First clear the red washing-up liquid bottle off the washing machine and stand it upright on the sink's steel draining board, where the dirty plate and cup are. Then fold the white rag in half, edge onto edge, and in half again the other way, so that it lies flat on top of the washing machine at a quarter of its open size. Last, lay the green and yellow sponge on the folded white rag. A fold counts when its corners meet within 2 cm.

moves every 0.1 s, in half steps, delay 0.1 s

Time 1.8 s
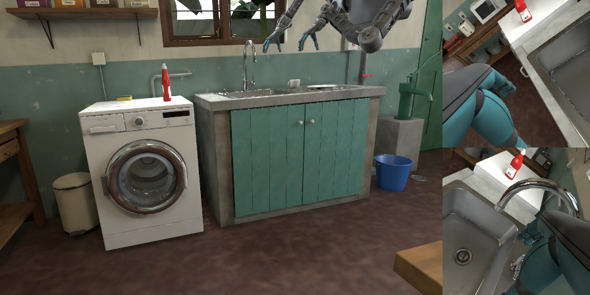C516 R595473769500600500404500474096t515488623i521606624m504606625r487607622e675359798 L631478677500600500596500526096t515512623i521394624m504394625r487393622e688476611

hold
E510494
E535478
E569457
E600437
E616427
E612429
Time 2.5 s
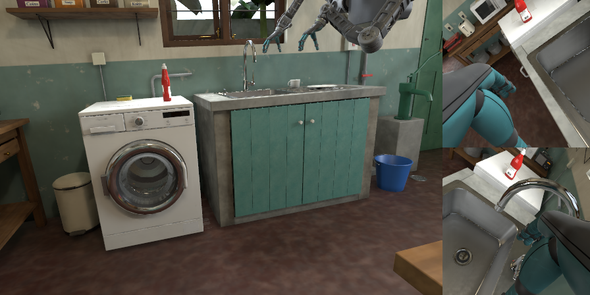C516 R595473769500600500404500474096t515488623i521606624m504606625r487607622e675359798 L631478677500600500596500526096t515512623i521394624m504394625r487393622e688476611

E589444
E555466
hold
hold
hold
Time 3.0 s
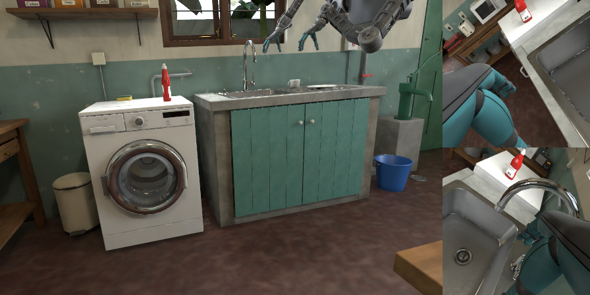C516 R595473769500600500404500474096t515488623i521606624m504606625r487607622e675359798 L631478677500600500596500526096t515512623i521394624m504394625r487393622e688476611

hold
hold
hold
R511494465500504500500t500508501i500493501m500492500r500492500 L504496472e503498475
R521490430500506500500t500511501i500488501m500488500r500488500 L509494447e501488438
R531488407500508500500t500507501i500491501m500488500r500488500 L511494430
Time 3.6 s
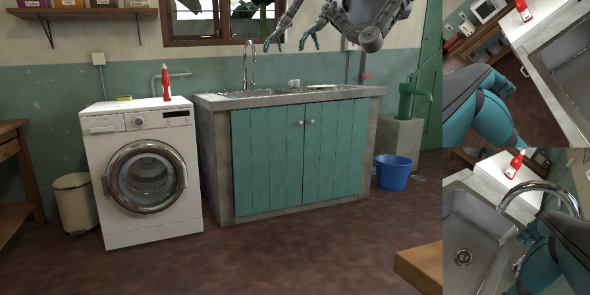C516 R597472762500600500403500476088t515495624i521598626m504599625r487599622e676360800 L632477672500600500596500526096t515512623i521394624m504394625r487393622e688475606

R529486410500508500500t500505500i500496500m500495500r500495500 L510494434
R528482412500508500500t500504500m500499500r500497500e488520509 L511494438e523498446
R526482412500508500500t500515501i500493501m500498500 L511492436
R526482412500508500500t500504500i500498500e468514495 L510492432
R526484414500508500500t500512500i500493500m500494500 L510494434
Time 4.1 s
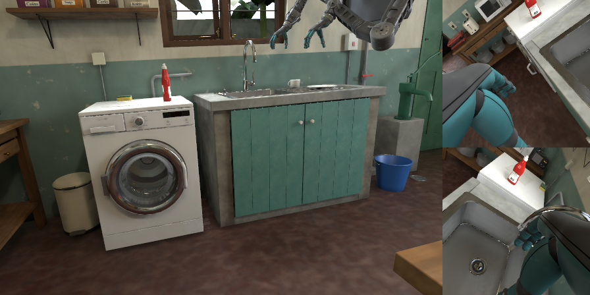C516 R604468739500600500401500483068t515508625i521590626m504592625r488592622e673366802 L635475655500600500596500526096t515512623i521394624m504394625r487393622e694474591

R528484414500508500500t500494499i500502499m500499500e450506478 L512494432
R528486414500508500500m500501500 L512492432
R526484414500506498500e443482447 L512492434
R523484419498506498500 L511494440
R515490446498504500500 L506496462
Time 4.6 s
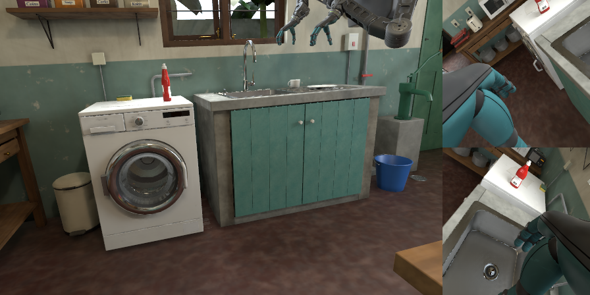C516 R610464718500600500400500490074t515502624i521592625m504591625r488592622e659364792 L638474638500600500596500526096t515512623i521394624m504394625r487393622e704472578

hold
R500498500 L500500502
hold
hold
B503500500
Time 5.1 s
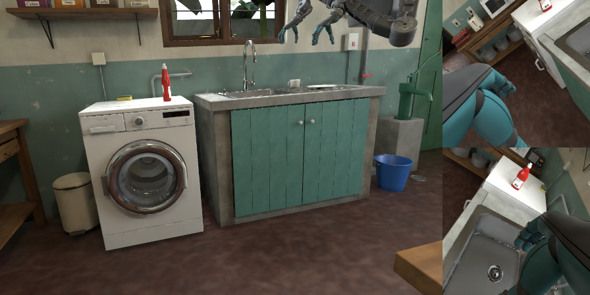C516 R611463715500600500400500491075t515502624i521592625m504591625r488592622e657363790 L638473636500600500596500526096t515512623i521394624m504394625r487393622e706471577

B509500500
B515500500
B522500500
B528500500
B534500499
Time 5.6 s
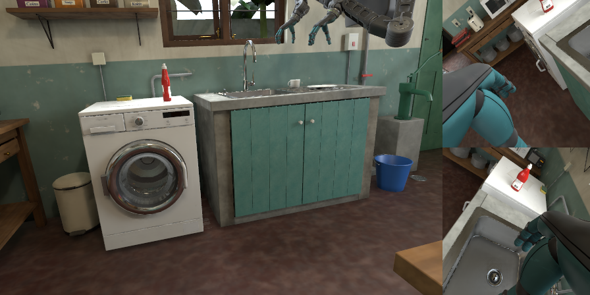C516 R603463713500600500400500491075t515502624i521592625m504591625r488592622e649363788 L630473634500600500596500526096t515512623i521394624m504394625r487393622e697471574

B540500499
B546500500
B551500500
B555500500
B559500499
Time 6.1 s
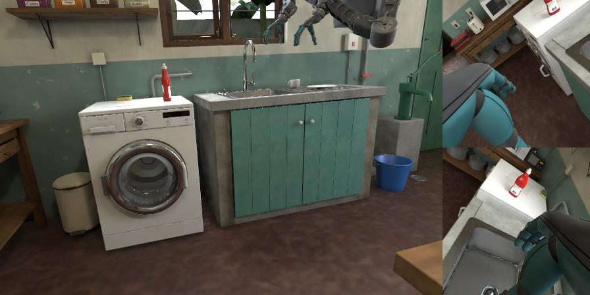C516 R580463707500600500400500491075t515502624i521592625m504591625r488592622e626363781 L607473628500600500597500526096t515512623i521394624m504394625r487393622e674471568

B564500499
B567500499
B570500500
B573500500
B575500499
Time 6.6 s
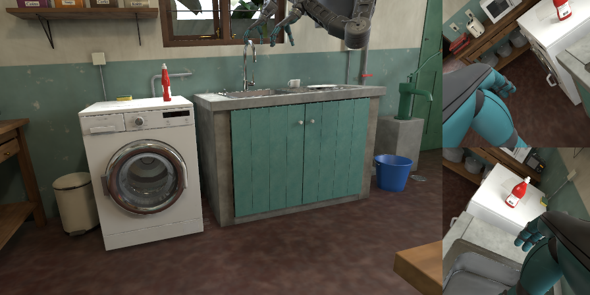C516 R546463698500600500400500491075t515502624i521592625m504591625r488592622e592363772 L573473619500600500597500526096t515512623i521394624m504394625r487393622e640471559

B576500499
B577500499
B578500499
B578500499
B577501499
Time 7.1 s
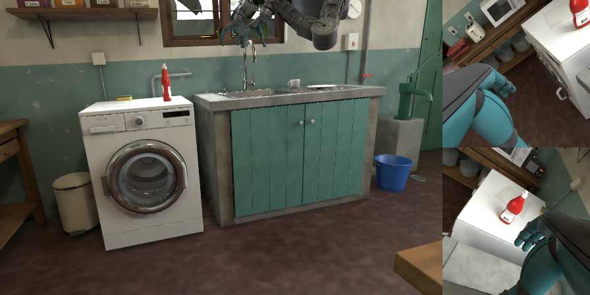C516 R507463688500600500400500492075t515502624i521592625m504591625r488592622e554363762 L534473609500600500597500526096t515512623i521394624m504394625r487393622e601471549

B575501500
B573500500
B571500499
B568501499
B565501499
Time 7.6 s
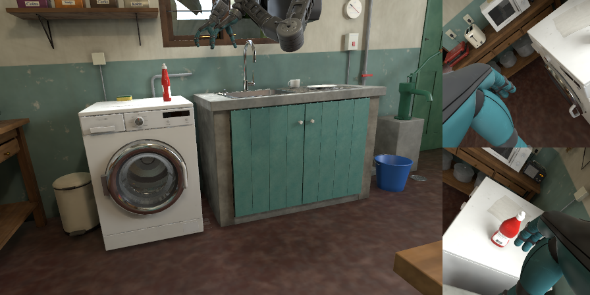C516 R471463678500600500400500492075t515502624i521592625m504591625r488592622e518363753 L497473599500600500597500525096t515512623i521394624m504394625r487393622e564471539

B561500500
B557500500
B552500500
B547500499
B541501499
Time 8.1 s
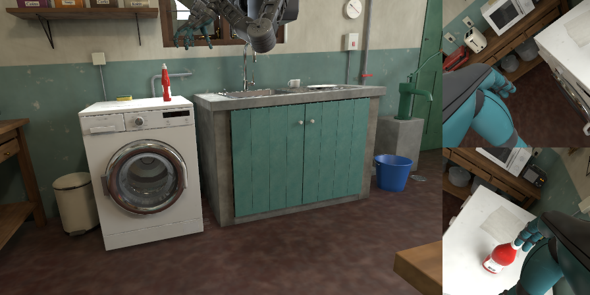C516 R443463671500600500400500492075t515502624i521592625m504591625r488592622e491363745 L470473592500600500597500525096t515512623i521394624m504394625r487393622e536471532

B536501499
B530500500
B524500500
B517500500
B511500500
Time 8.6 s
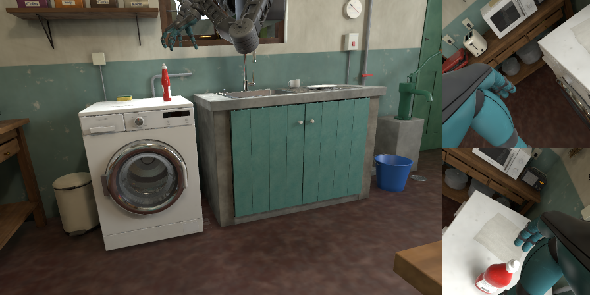C516 R429463667500600500400500492075t515502624i521592625m504591625r488592622e477363742 L455473588500600500597500525096t515512623i521394624m504394625r487393622e522471528

hold
hold
hold
hold
hold
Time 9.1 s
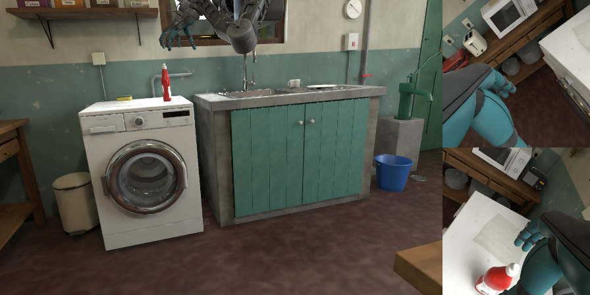C516 R429463667500600500400500492075t515502624i521592625m504591625r488592622e476363741 L455473588500600500597500525096t515512623i521394624m504394625r487393622e521471528

R474512518
R449526537500502500500
R440538541500504500500
R448546533
R461552526500502500500
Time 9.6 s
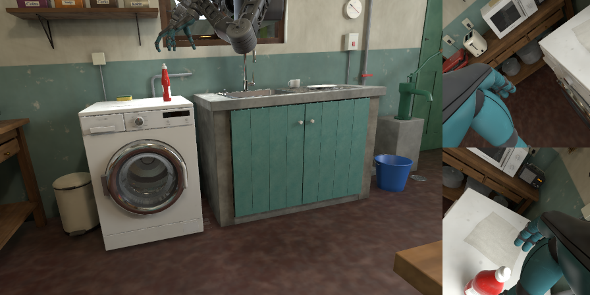C516 R418470674500600500400500494075t515502624i521592625m504591625r488592622e473368744 L455473587500600500597500525096t515512623i521394624m504394625r487393622e521471527

R470556521
R478564513
R485568508e465538490
R493546504
hold
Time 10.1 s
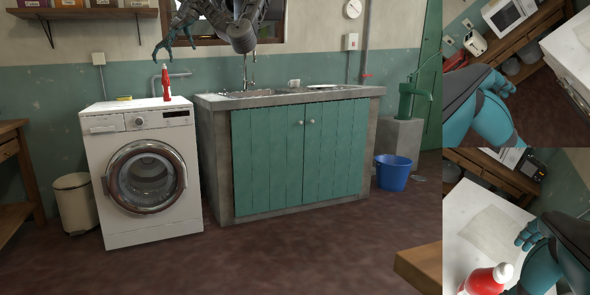C516 R413485677500600500400500494075t515502624i521592625m504591625r488592622e465377742 L455473587500600500597500525096t515512623i521394624m504394625r487393622e521472527

hold
hold
R504514501
R509528502
R510538500
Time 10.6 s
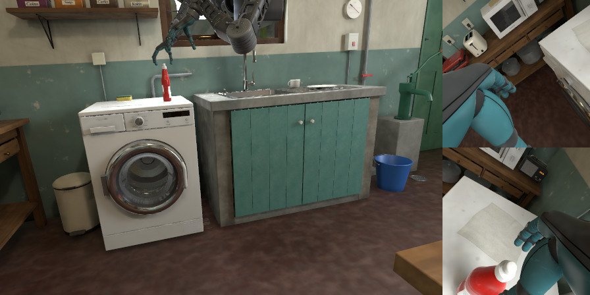C516 R413488678500600500400500494075t515502624i521592625m504591625r488592622e464379742 L454473588500600500597500525096t515512623i521394624m504394625r487393622e521472528

R508538498502502500500
R504526499
R502508500500500500500
hold
hold
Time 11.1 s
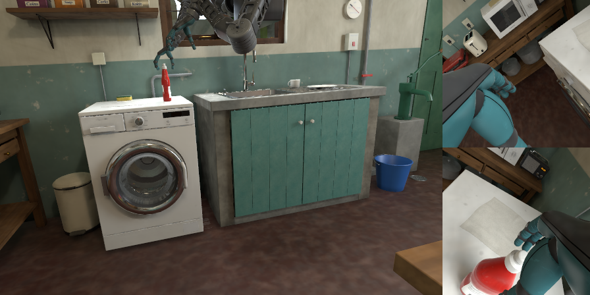C516 R415493677500600500400500495075t515502624i521592625m504591625r488592622e462383742 L454473588500600500597500525096t515512623i521394624m504394625r487393622e521472528

Rt500506500i500494500m500495500r500495500
hold
Rt500506500i500494500m500495500r500495500
Rt500506500i500494500m500495500r500495500
Rt500505500i500495500m500495500r500495500
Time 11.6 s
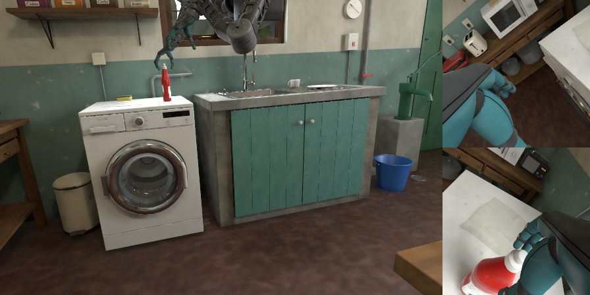C516 R415493677500600500400500495061t515509624i521584625m504585625r488586622e462383742 L455473587500600500597500525096t515512623i521394624m504394625r487393622e521472527

Rt500505500i500495500m500495500r500495500
Rt500504500i500495500m500495500r500495500
Rt500504500i500495500m500495500r500495500
Rt500504500i500495500m500495500r500495500
Rt500504500i500495500m500495500r500495500
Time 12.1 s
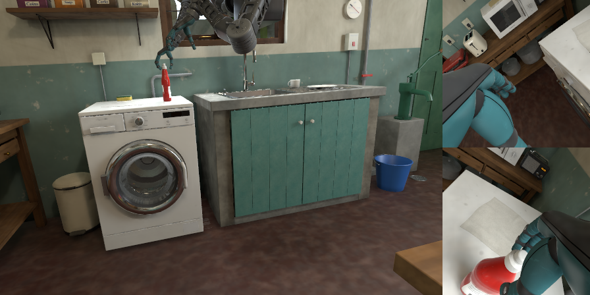C516 R415493677500600500400500495046t515516624i521576625m504577625r488578622e462383742 L455473587500600500597500525096t515512623i521394624m504394625r487393622e521472527

Rt500504500i500495500m500495500r500495500
Rt500504500i500501500m500495500r500495500
Rt500504500i500502500m500495500r500495500
Rt500504500m500495500r500495500
Rt500504500m500499500r500495500
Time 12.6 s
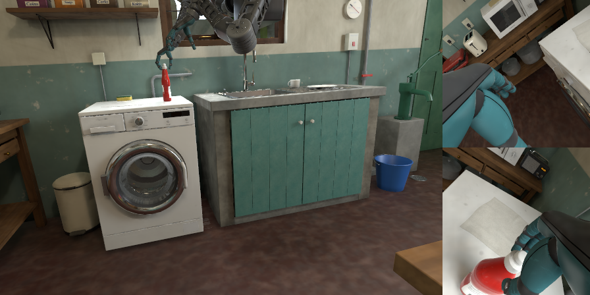C516 R415493677500600500400500495036t515522624i521575625m504570626r488570622e462383742 L454473587500600500597500525096t515512623i521394624m504394625r487393622e521472527

Rt500504500m500501500r500495500
Rt500504500r500495500
Rt500504500r500495500
Rt500504500r500495500
Rt500504500r500495500
